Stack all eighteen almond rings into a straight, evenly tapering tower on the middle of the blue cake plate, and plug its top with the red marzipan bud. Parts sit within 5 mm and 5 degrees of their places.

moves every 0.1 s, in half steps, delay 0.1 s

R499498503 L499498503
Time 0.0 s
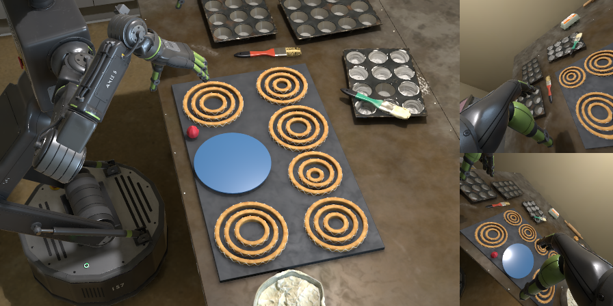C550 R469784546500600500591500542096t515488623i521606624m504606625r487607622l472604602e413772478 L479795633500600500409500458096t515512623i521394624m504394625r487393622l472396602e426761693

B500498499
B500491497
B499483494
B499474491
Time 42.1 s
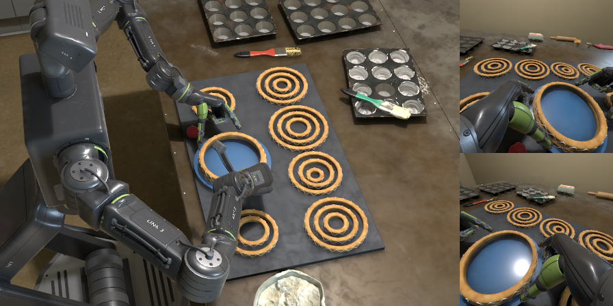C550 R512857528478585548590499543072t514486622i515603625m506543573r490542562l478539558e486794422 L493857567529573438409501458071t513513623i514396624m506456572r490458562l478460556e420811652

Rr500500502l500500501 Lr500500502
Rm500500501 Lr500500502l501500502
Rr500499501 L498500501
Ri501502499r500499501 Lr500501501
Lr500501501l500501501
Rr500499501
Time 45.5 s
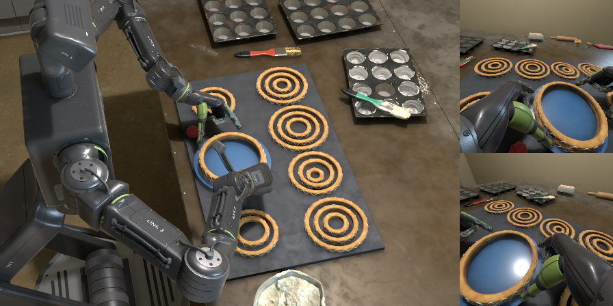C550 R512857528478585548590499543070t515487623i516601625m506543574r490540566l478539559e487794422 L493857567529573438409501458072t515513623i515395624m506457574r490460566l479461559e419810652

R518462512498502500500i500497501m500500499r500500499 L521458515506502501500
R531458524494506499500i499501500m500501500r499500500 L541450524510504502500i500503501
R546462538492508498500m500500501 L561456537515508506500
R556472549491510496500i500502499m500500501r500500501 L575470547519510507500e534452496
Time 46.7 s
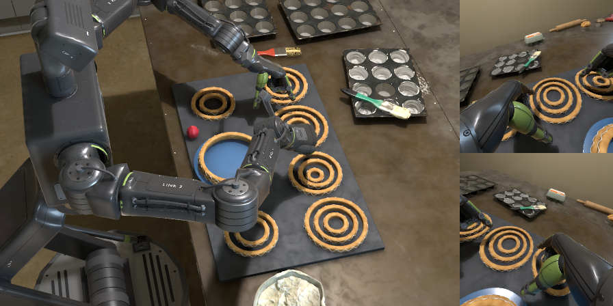C550 R545850552490593535596500527063t515492624i515597626m506544575r490540566l478539559e503785458 L534850592511592462403501474064t515508624i515400626m506457574r490460566l479461559e441793645

R533526524 L539528526510504502500
R519526515499502498500 L524522512
R507518504 L507516504
R500504500 L500502500500498498500
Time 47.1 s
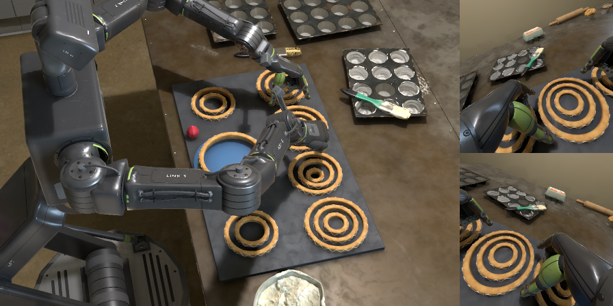C550 R554857559493594532597499524063t515492624i515597626m506544575r490540566l478539559e504789469 L544857598508594467403500477064t515508624i515400626m506457574r490460566l479461559e448794640

hold
hold
hold
hold
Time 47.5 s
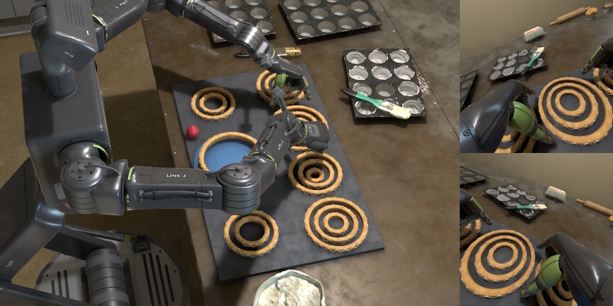C550 R554857559493594533597499524063t515492624i515597626m506544575r490540566l478539559e504789469 L544857598509594467403501476064t515508624i515400626m506457574r490460566l479461559e448795640

hold
L499498496
hold
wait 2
R500512498 L498512500
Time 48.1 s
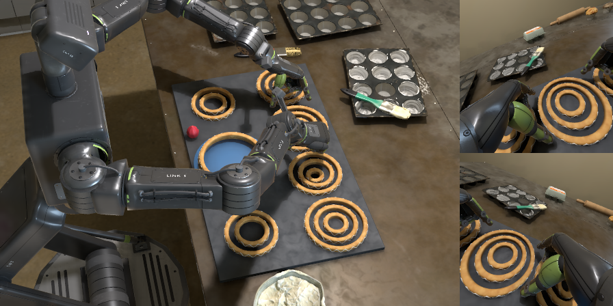C550 R554857559493594533597499524063t515492624i515597626m506544575r490540566l478539559e504790469 L544857598509594468403501477064t515508624i515400626m506457574r490460566l479461559e448795640

R502526499 L498524500
R500528498 L499526498
R499520498 L500520498
R499512498 L499514498
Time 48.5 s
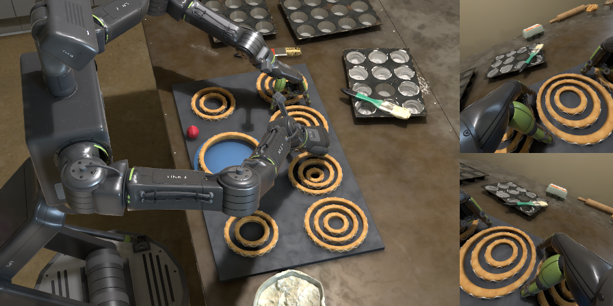C550 R554862559493594533597499524063t515492624i515597626m506544575r490540566l478539559e504792470 L544862598509594468403501477064t515508624i515400626m506457574r490460566l479461559e448797640

R496506499 L497508497
R494500507 L500502490
R492500515 L503500480
R494500515 L503500480t499500500
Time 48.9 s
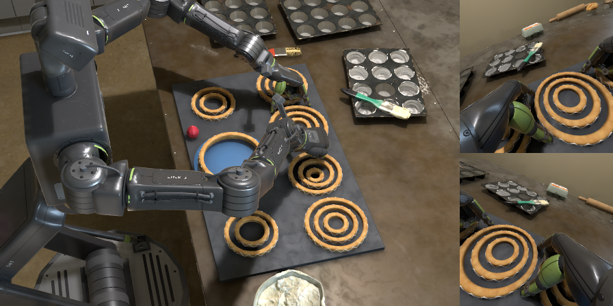C550 R554863560493594533597499524063t515492624i515597626m506544575r490540566l478539559e504794471 L544864597509594467403501477064t515508624i515400626m506457574r490460566l479461559e449798639

R496500509502500500500t501500500i500505498 L501498486498500500500
R494500507514500503500i501506498 L500500492488500497500t501499500
R495500503524498504500i501506498e500516482 L499500494477502494500t503499501
R496498501530498505500t504502501i502506498 L497498495471502491500t504498501
